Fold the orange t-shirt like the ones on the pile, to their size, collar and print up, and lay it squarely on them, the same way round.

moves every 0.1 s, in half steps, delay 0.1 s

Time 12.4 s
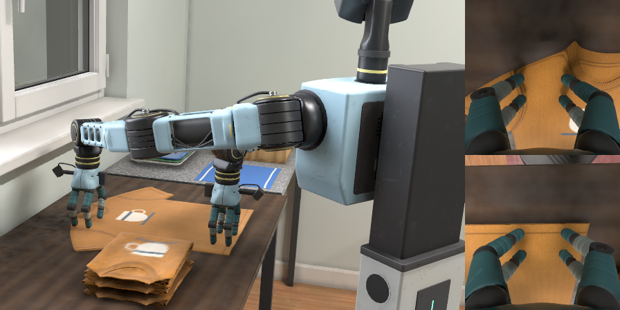C514 R503642616500600500479500402051t519467631i519534632m481534632r481466631e564570660 L416642633500600500520500598052t519534631i519466631m481466631r481534631e463573573

hold
hold
hold
R503500500 L504500498
R503504500 L504502498
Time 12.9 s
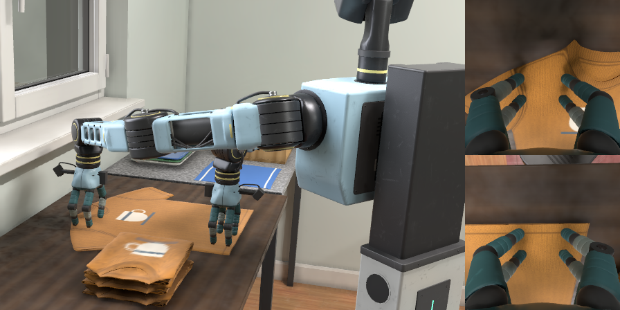C514 R503642616500600500479500402051t519467631i519534632m481534632r481466631e564570660 L417642633500600500520500598052t519534631i519466631m481466631r481534631e463573573

R503506500 L504506498
R503506500 L503506500
R503506500 L503506500
R503506500 L503506500
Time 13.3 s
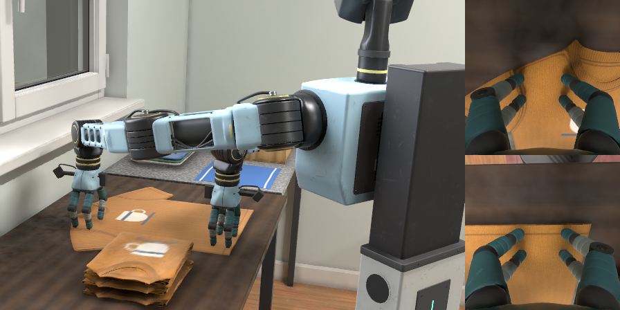C514 R503643616500600500479500402051t519467631i519534632m481534632r481466631e564570660 L417643633500600500520500598052t519534631i519466631m481466631r481534631e463573573

R503506500 L504506498
R503506500 L504506498
R503506500 L504506498
Rt500499500 L504506498
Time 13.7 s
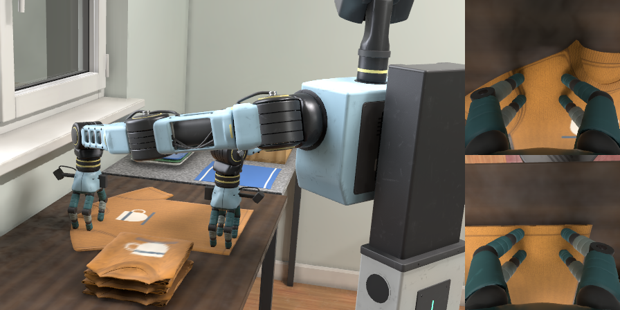C514 R503644616500600500479500402051t519467631i519534631m481534631r481466631e564571659 L417644633500600500520500598052t519534631i519466631m481466631r481534631e463574573

Ri500500499m500500499
Rt500499499
hold
Li500499500m500499500
Rt500499500
Rt500503501i500497501m500497501r500503500 Lt500497500i500503500m500503500r500497500
Rt500505501i500495501m500495501r500505500 L504506498500500500500t500495500i500505500m500505500r500495500
hold
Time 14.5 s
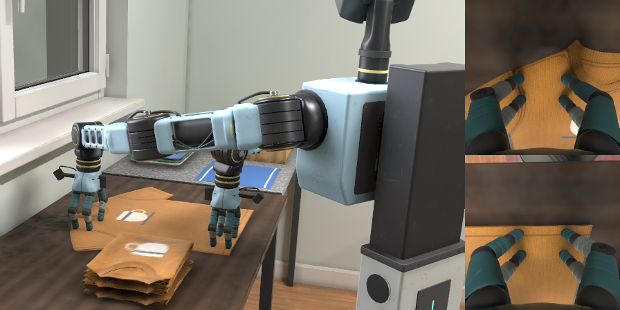C514 R503644616500600500479500402051t519466631i519534630m481534631r481466631e564571659 L417644633500600500520500598051t519534631i519466631m481466631r481534631e463574574

Rt500505500i500495500m500495500r500505500 Lt500495500i500505500m500505500r500495500
Rt500505500i500495500m500495500r500505500 L501504498t500495500i500505500m500505500r500495500
Rt500505500i500495500m500495500r500505500 Lt500495500i500505500r500495500
Rt500505500i500495500m500495500r500505500 Lt500495500i500505500m500505500r500495500
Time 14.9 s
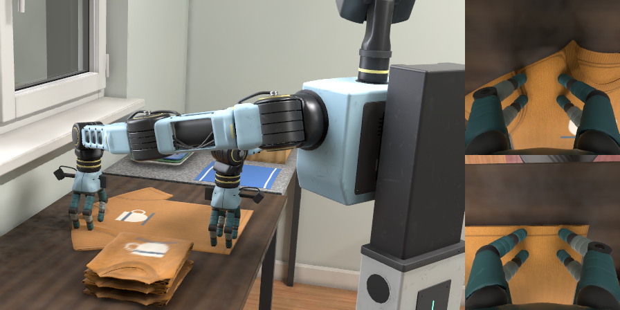C514 R503644616500600500479500402042t519471631i519530631m481530631r481471631e564571659 L417644633500600500520500598042t519528631i519471631m481470631r481530631e463574574

Rt500505500i500495500m500495500r500505500 L501506498t500495500i500505500r500495500
Rt500505500i500495500m500495500r500505500 Lt500495500i500505500m500505500r500495500
Rt500505500i500495500m500495500r500505500 Lt500495500i500505500r500495500
Rt500505500i500495500m500495500r500505500 L501504498t500495500i500505500m500504500r500495500
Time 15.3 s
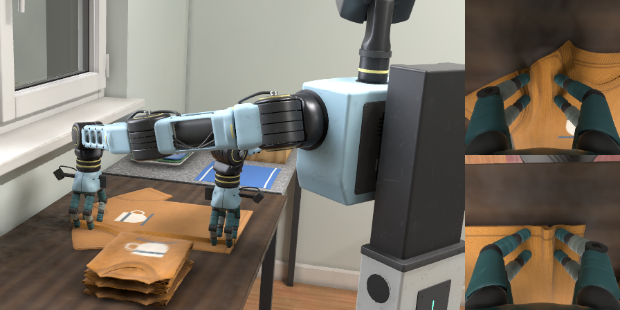C514 R503644616500600500479500402032t519477631i519525631m481526631r481475631e564571659 L417644633500600500520500598032t519523631i519475631m481474631r481526631e463574574

Rt500505500i500495500m500495500r500505500 Lt500495500i500505500m500504500r500495500
Rt500505500i500495500m500495500r500505500 Lt500496500i500505500m500504500r500496500
Rt500505500i500495500m500495500r500505500 Lt500496500i500505500m500504500r500496500
R501504498t500505500i500495500m500495500r500505500 L504506498t500496500i500505500m500504500r500496500
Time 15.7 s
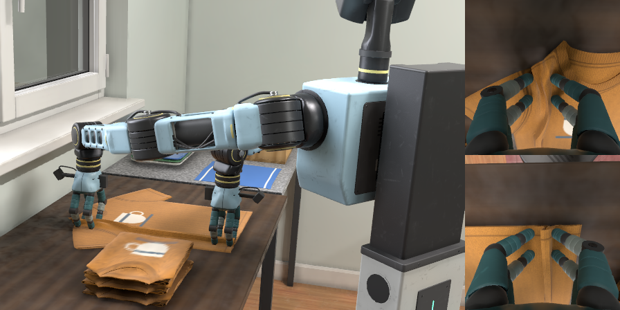C514 R503644616500600500479500402022t519482631i519520631m481521631r481480631e564571659 L417644633500600500520500598022t519518631i519480631m481478631r481521631e463574574

Rt500505500i500495500m500495500r500505500 Lt500496500i500505500m500504500r500496500
Rt500505500i500495500m500495500r500505500 Lt500496500i500505500m500504500r500496500
Rt500505500i500495500m500495500r500505500 L501504498t500496500i500505500m500498500r500496500
Rt500505500i500495500m500495500r500505500 Lt500496500i500505500r500496500
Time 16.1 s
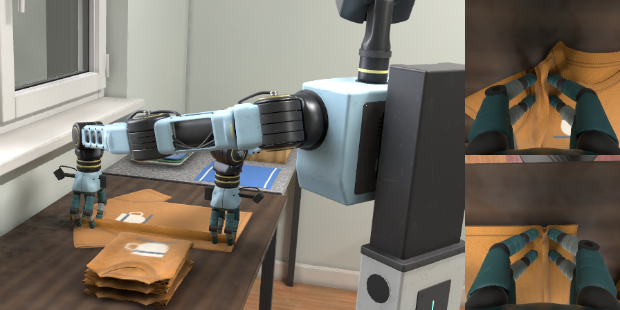C514 R503644616500600500479500402011t519488631i519515631m481516631r481486631e564571659 L417644633500600500520500598013t519514631i519485631m481482630r481517631e463574574

Rt500505500i500495500m500495500r500505500 Lt500496500i500505500r500501500
R503506500t500505500i500495500m500495500r500505500 L503506497t500496500i500505500
Rt500505500i500495500m500495500r500505500 Lt500495500i500505500
Rt500501500i500497500m500495500r500505500 L503506497t500499500i500505500
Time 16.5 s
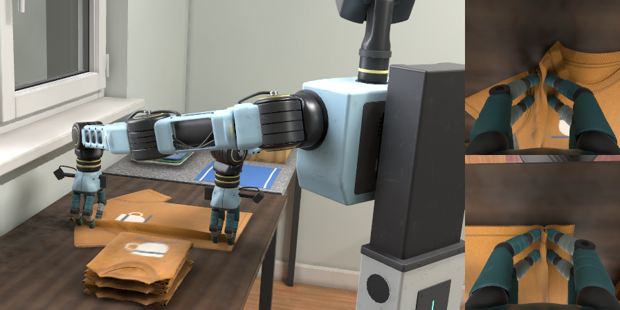C514 R503644616500600500479500402003t519492631i519511631m481511631r481490631e564571659 L417644633500600500520500598006t519510631i519489631m481480630r481515630e463574574

Ri500499499m500494499r500506499 Lt500497499i500504499m500502500r500497500
Rm500493499r500507499 Lt500494497i500509496m500508498r500491498
Rt500504498i500495498m500495498r500505498 Lt500492497i500511495m500510498r500490497
Rt500507497i500490496m500490496r500509496 Lm500508498
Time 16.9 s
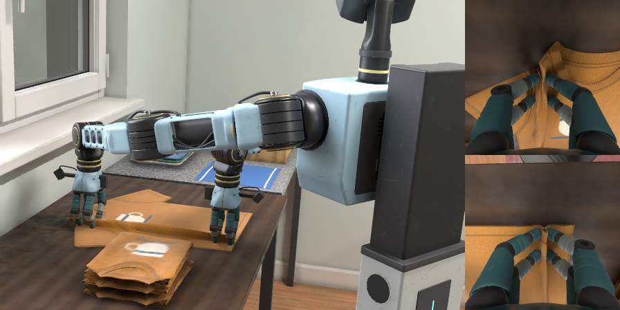C514 R503644616500600500479500402004t519492632i519512632m481510632r481492632e564571659 L417644633500600500520500598004t519509631i519490631m481483630r481512630e463574573

Rt500509496i500487495m500488494r500512494 Lr500495498
Li500511496m500503499
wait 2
Lt500492497
Rt500511495i500483493m500484492r500516492 Lt500490495i500515493m500506497r500493497
Rt500518491i500473486m500474485r500526485 Lt500483491i500525486m500517492r500483491
Rt500523486i500465478m500466477r500533477 Lt500477487i500533478m500525486r500475484
Rm500465477r500534477
Rt500524486
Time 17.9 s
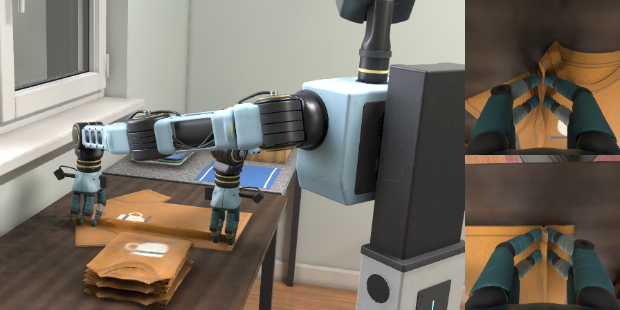C514 R503644616500600500479500402000t518493631i519510631m481510631r481493631e564571659 L417644633500600500520500598002t519509631i519491631m481489628r481507628e463574573

Rt500523486i500466478 Lm500524486
R502504501 L501504498
R503500503 L503500500
R505494504 L502494501
R506486505 L502484504
R506476508 L503472508
R507470511 L505466510
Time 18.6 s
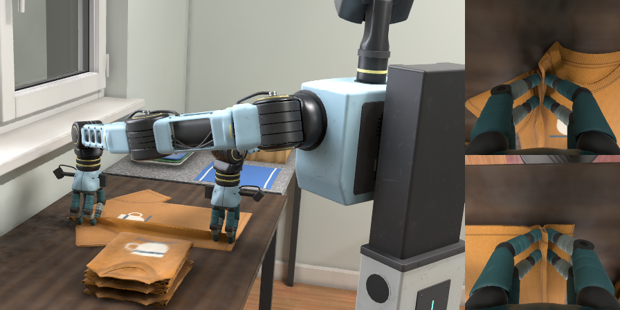C514 R503643617500600500479500402000t518493631i519510631m481510631r481493631e564570660 L417643634500600500520500598002t519509631i519491631m481489628r481507628e463574574

R507468511 L505464510
R505468510 L504466511
R506468508 L504468511
R505466510 L504468511
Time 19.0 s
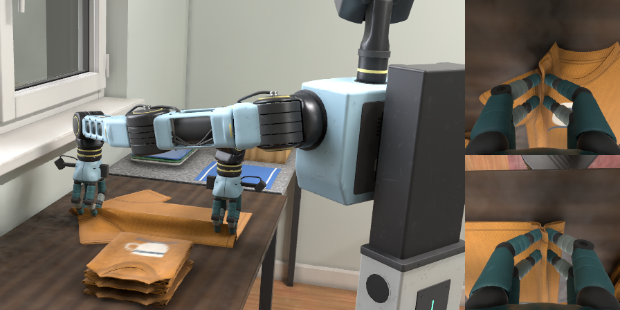C514 R504637618500600500479500402000t518493631i519510631m481510631r481493631e565567662 L417637636500600500520500598002t519509631i519491631m481489628r481507628e463571575

R505466510 L507466511
R505466510498498499500 L507466511500500497500
R505470507 L505468510
R505476507 L505474507
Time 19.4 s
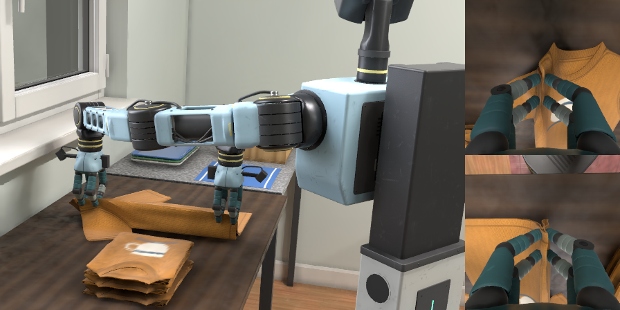C514 R505632620500600500480500402000t518493631i519510631m481510631r481493631e566565664 L417632638501600500520500598002t519509631i519491631m481489628r481507628e463569577

R503482505500500500500 L503480505
hold
hold
R503498500
